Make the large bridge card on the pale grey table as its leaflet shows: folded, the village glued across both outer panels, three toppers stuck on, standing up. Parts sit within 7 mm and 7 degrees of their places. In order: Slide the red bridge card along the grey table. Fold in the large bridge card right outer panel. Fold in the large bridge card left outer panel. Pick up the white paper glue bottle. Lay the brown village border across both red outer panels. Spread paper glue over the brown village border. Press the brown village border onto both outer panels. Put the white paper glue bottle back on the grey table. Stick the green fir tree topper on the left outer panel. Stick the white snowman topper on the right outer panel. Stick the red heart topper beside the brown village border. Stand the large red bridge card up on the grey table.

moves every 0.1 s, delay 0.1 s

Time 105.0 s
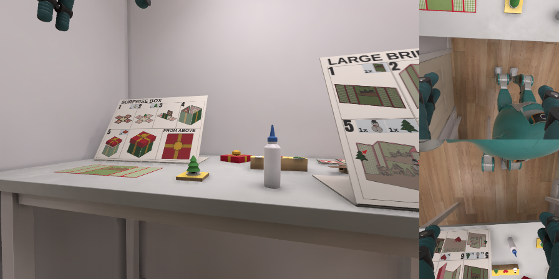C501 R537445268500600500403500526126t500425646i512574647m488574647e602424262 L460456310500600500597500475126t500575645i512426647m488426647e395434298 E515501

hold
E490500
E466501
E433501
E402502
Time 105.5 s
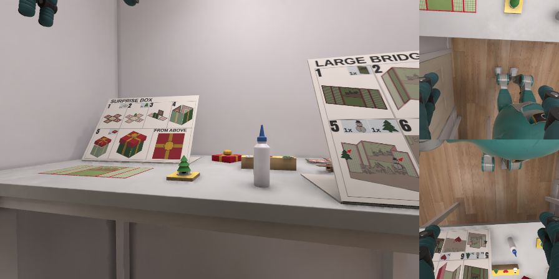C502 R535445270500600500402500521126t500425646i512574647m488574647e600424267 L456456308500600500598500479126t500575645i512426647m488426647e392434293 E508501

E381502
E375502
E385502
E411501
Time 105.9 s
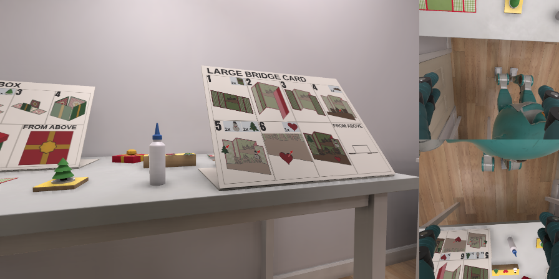C501 R513444281500600500403500474126t500425646i512574647m488574647e572423308 L425455279500600500597500526126t500575645i512426647m488426647e375433236 E479502

E446501
hold
hold
hold
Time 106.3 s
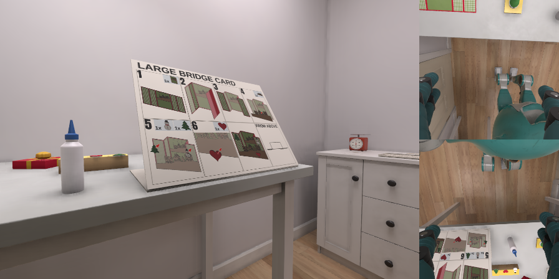C502 R500449283500600500415500448126t500425646i512574647m488574647e549427326 L416460256500600500585500552126t500575645i512426647m488426647e381437201 E468502

hold
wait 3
R500496500e501496499 L500496500e500496499
R500490499e502490498 L500490499e501490499
R501485499e502484497 L501484499e502484498
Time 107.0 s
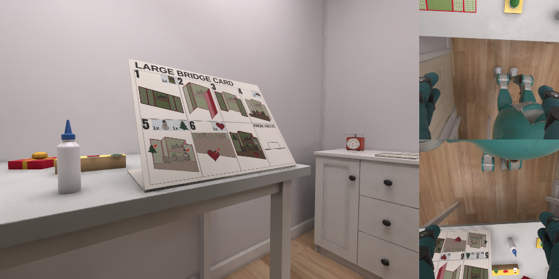C502 R499448283500600500415500447126t500425646i512574647m488574647e548427326 L416459255500600500585500553126t500575645i512426647m488426647e381437199 E468502

R501480499e503480496 L501480499e502480498
R501475499501500501500e503477495 L501475500501500500500e503478499
R500473499e502476495 L500473500e503477500
R500475499e502477495 L500475499e503477500
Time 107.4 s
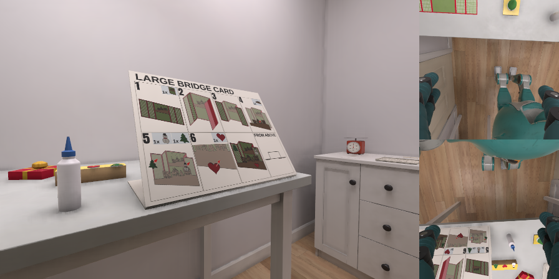C502 R492438286499600501415500447126t500425646i512574647m488574647e542416327 L409449258500600501585499553126t500575645i512426647m488426647e375427203 E468502

R500478500e503478496 L500477499500500501500e503478498
R500478500e503478496 L500478500e503478498
R501478499e503478496 L501477500e503478498
R501478499501500500500e503477495 L501477499501500500500e503477497
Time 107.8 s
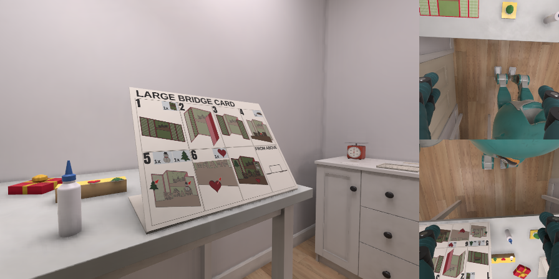C502 R495435279499600501415500447126t500425646i512574647m488574647e546414319 L412446251499600501585500553126t500575645i512426647m488426647e380424195 E468502

R501478499e504477495 L500478499e503478497
R500478499e504478495 L500478499e503478497
R500478499e505478494 L500478499e504478497
R500480500e505479494 L501480500e504479497
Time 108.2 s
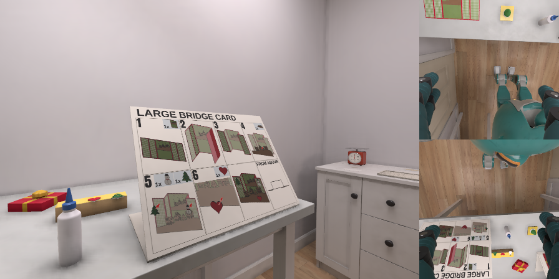C502 R497440284499600502415500447126t500425646i512574647m488574647e549419323 L414451256499600502585500553126t500575645i512426647m488426647e382430200 E468502

R501480500e506479493 L501480500e504479497
R501480499e507479492 L500479500e505479496
R500481500e507480491 L500481500e506480496
R499482501e508481489 L500483500e506481496
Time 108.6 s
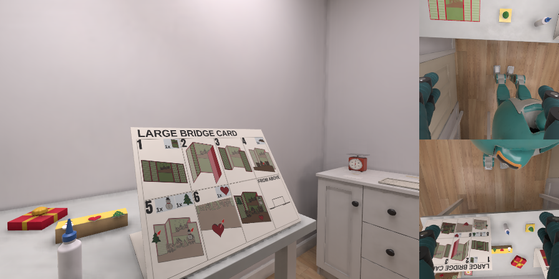C502 R500442278499600502415500447126t500425646i512574647m488574647e554420313 L416452251499600502585500553126t500575645i512426647m488426647e387430193 E468502

R499485502e509483488 L499486501e508482495
R498492503499500500500e510487489 L498493503499500500500e509485495
R497498504499500499500 L498499504499500499500
R497503505498500499500 L498505504
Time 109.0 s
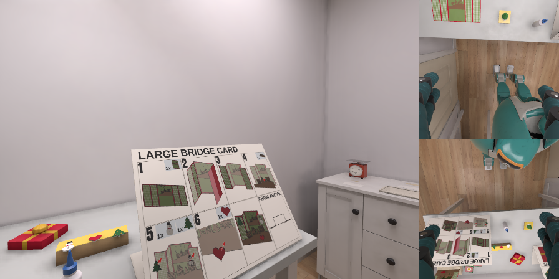C502 R499450277499600501415500447126t500425646i512574647m488574647e557428306 L415461250499600501585500553126t500575645i512426647m488426647e390438189 E468502

L498504502499500500500
R500496499501500501500
R502497497
L501497498
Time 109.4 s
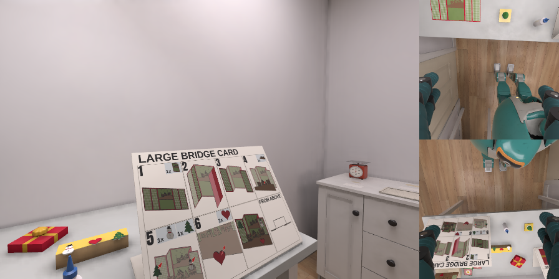C502 R498454277500600500415500447126t500425646i512574647m488574647e557431305 L415465249500600500585500553126t500575645i512426647m488426647e389441188 E468502

E510505
E535518
E568535
E599552
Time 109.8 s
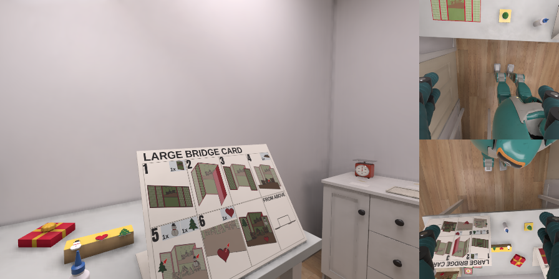C502 R499454277500600500414500449126t500425646i512574647m488574647e558431304 L415464251500600500586500551126t500575645i512426647m488426647e388441191 E472504

E619562
E622564
E607556
E576539
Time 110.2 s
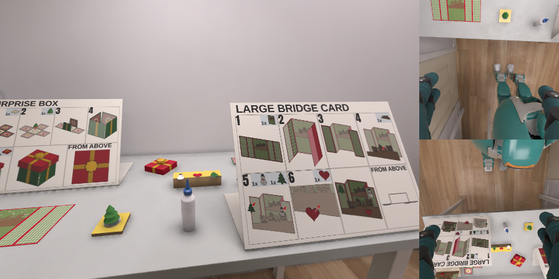C515 R519447275500600500401500488126t500425646i512574647m488574647e584424276 L432458285500600500599500512126t500575645i512426647m488426647e383434241 E497517

hold
R500499499
hold
hold
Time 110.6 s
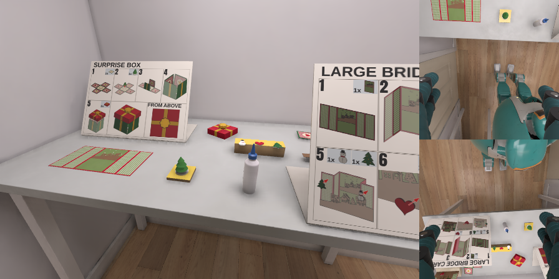C524 R530443268500600500402500520126t500425646i512574647m488574647e592421249 L450454305500600500598500480126t500575645i512426647m488426647e390431278 E512525

hold
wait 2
R500504502499500500500 L500504501499500500500
R501513505498500500500e503512511 L501515504498500500500e499512509
R501523506498500500500e505523520 L501525506498500501500e498522515
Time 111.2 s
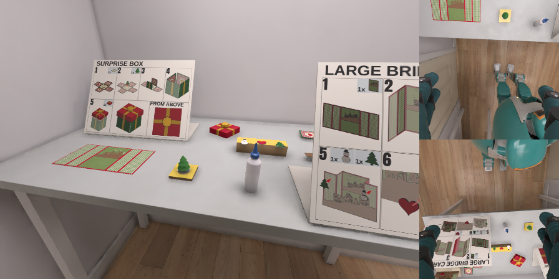C525 R530444268500600500402500521126t500425646i512574647m488574647e593421248 L451455306500600500598500479126t500575645i512426647m488426647e391431280 E512525

R502528505e507528523 L500529504e496528517
R500519499e504519512 L500518499e494519506
R498517494e503517508 L499516495501500499500e495516503
R499514493501500500500e501517508 L499513494501500499500e497518504
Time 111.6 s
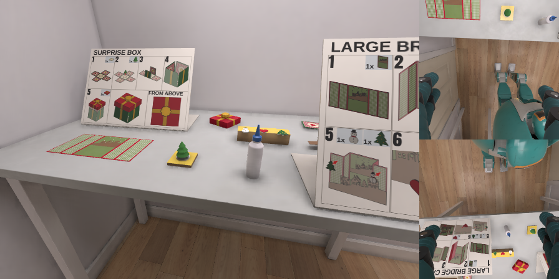C525 R536447262500600498402500522126t500425646i512574647m488574647e600425248 L457459301499600498598500478126t500575645i512426647m488426647e394434279 E512525

R499506494502500500500e498513505 L499505495502500500500e500515503
R499500496 L500498497502500500500
hold
hold
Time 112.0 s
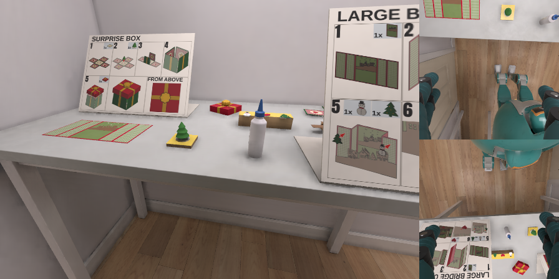C525 R536438267500600500402500521126t500425646i512574647m488574647e600416256 L457448305500600500598500479126t500575645i512426647m488426647e394426286 E512525

R500502501500500500500
L500502501
hold
L501502500
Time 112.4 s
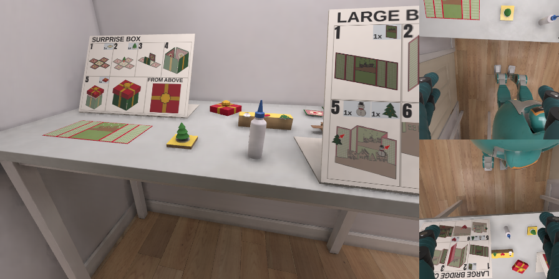C525 R536438267500600500402500521126t500425646i512574647m488574647e600416256 L457449305500600500598500479126t500575645i512426647m488426647e394426286 E512525

L503505502499499499500
L507509504498498498500
L510513505498496498500
L513517505498496498500
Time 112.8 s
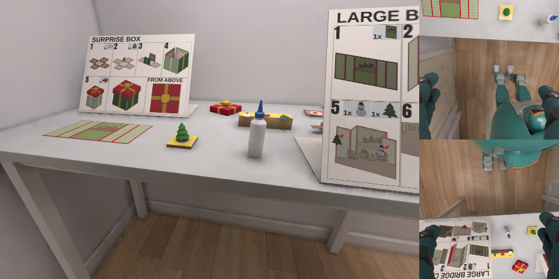C525 R536438267500600500402500521126t500425646i512574647m488574647e600416257 L459452306502600498598498481126t500575645i512426647m488426647e395428287 E512525

L515521506497495497500
L517524506496494496500e504513511
L520528506495493495500
L523533505494492495500
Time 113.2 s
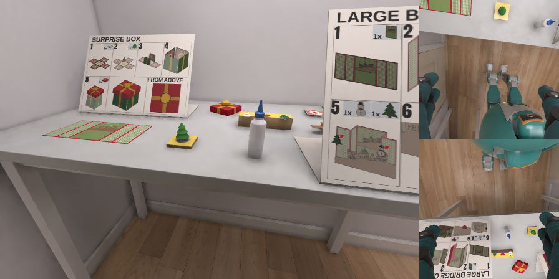C525 R536438267500600500402500521126t500425646i512574647m488574647e600416256 L466461308507600494599493489126t500575645i512426647m488426647e397432291 E512525

L524537504493491494500e505520513
L526539503492490493500
L527542501491489493500e504526514
L528545498490488493500
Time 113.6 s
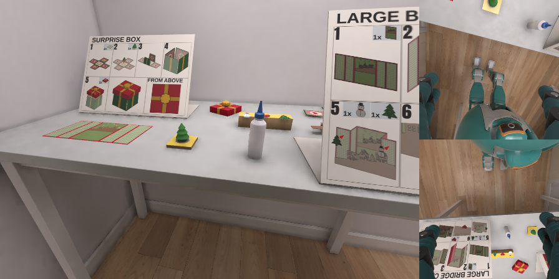C525 R536438267500600500402500521126t500425646i512574647m488574647e600417256 L477478309517597484599484505126t500575645i512426647m488426647e399442297 E512525

L529546494489487492500e504533511
L530546491488486492500
L530549487486485492500e502538508
L530551483483484491500
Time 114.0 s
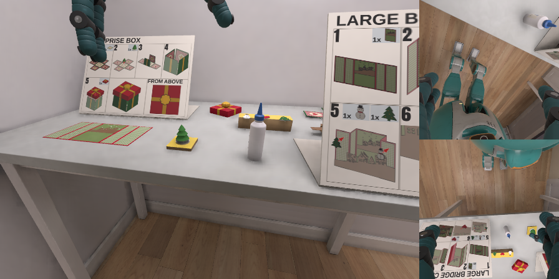C525 R536439266500600500402500521126t500425646i512574647m488574647e600417256 L490498306532591472593476528126t500575645i512426647m488426647e401458301 E512525

L530546480482482491500e500546502
L530541477482481491500
L529540474480481491500e498547494
L528538472478480491500e497551491
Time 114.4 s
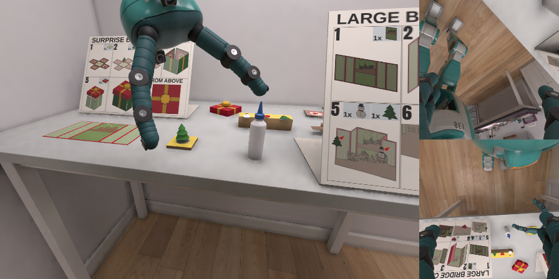C525 R536439266500600500402500521126t500425646i512574647m488574647e600417256 L504517296552576460578477558126t500575645i512426647m488426647e401477301 E512525

L526532472476479491500e496550486
L525527471475479491500e495549482
L523522472474478491500e495548477
L521519473473478492500e494547473
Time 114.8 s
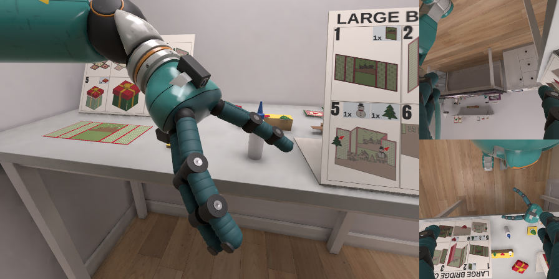C525 R536439266500600500402500521126t500425646i512574647m488574647e600417256 L516530284573552456554495584126t500575645i512426647m488426647e400499294 E512525

L518514477473478492500e494544469
L516511479472478492500e493543465
L513507483471478492500
L509504487471478491500e493535459
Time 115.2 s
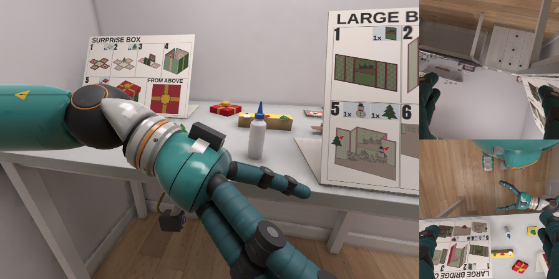C525 R536439267500600500402500521126t500425646i512574647m488574647e600417256 L524535275589529465528524593126t500575645i512426647m488426647e398513283 E512525

L505503489471477491500e493534454
L502502493473478492500e494530453
L499501496473479492500
L496501500474479492500e496520453
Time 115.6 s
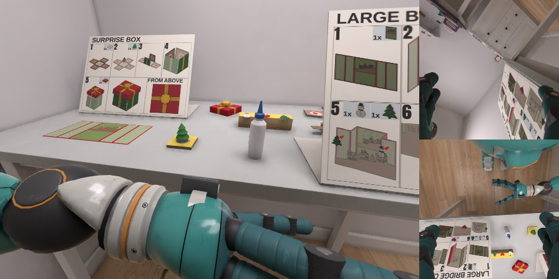C525 R536438267500600500402500521126t500425646i512574647m488574647e600417256 L526535271600505493502564577126t500575645i512426647m488426647e394528261 E512525

L493503501475479492500
L490503502476480491500
L488503503478481492500e499513452
L486504504480482493500e498507461
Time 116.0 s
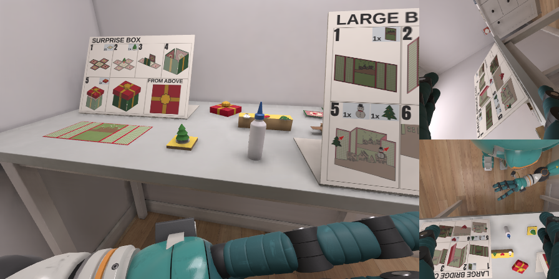C525 R536439267500600500402500521126t500425646i512574647m488574647e600417256 L523537273597496524493588546126t500575645i512426647m488426647e393535240 E512525

L485504504482484493500e499504466
L485505504484484493500
L485504503486485494500e501502469
L485504502487487495500
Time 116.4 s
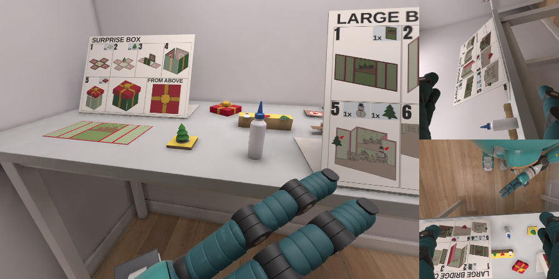C525 R536439267500600500402500521126t500425646i512574647m488574647e600417256 L516538275588496548494598520126t500575645i512426647m488426647e393536226 E512525

L487504502489489495500
L488504502491491496500e501499480
L490504501494493497500
L493503501495494498500
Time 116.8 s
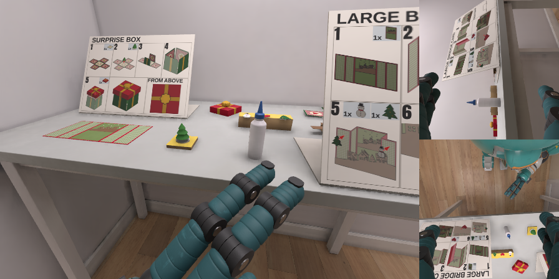C525 R536438266500600500402500521126t500425646i512574647m488574647e600417256 L511540276580499560498600505126t500575645i512426647m488426647e393536219 E512525

L496502501497496499500
L498500500499498499500
L499500500
L500500500500500500500
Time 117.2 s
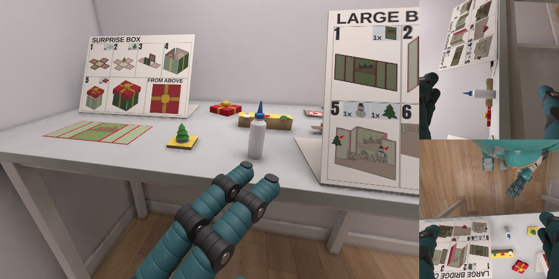C525 R536438267500600500402500521126t500425646i512574647m488574647e600417256 L508541277576500565500600500126t500575645i512426647m488426647e393536214 E512525

hold
hold
B501502503
B504506510
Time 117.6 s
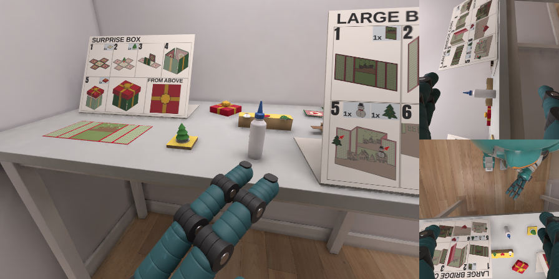C525 R536438267500600500402500521126t500425646i512574647m488574647e600417257 L508541277576500565500600500126t500575645i512426647m488426647e393536214 E512525

B509513521
B514520532
B518526541
B520531548
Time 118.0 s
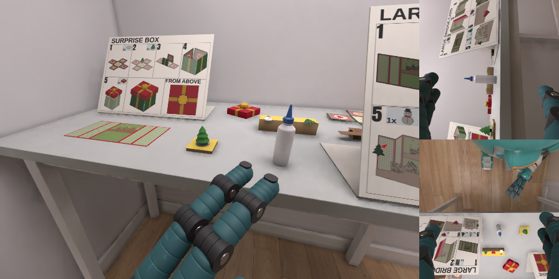C524 R530432272500600500402500517126t500425646i512574647m488574647e595410264 L502534281573500568500600500126t500575645i512426647m488426647e389529215 E512525

B522534553
B523535555
B522535554
B521533551
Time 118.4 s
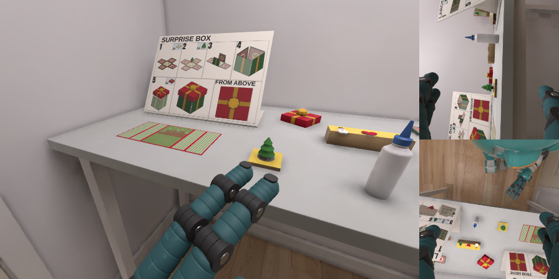C524 R527439272500600500402500518126t500425646i512574647m488574647e591417263 L499541281574500567500600500126t500575645i512426647m488426647e386536215 E512525

B519530547
B516525540
B512519530
B508512520
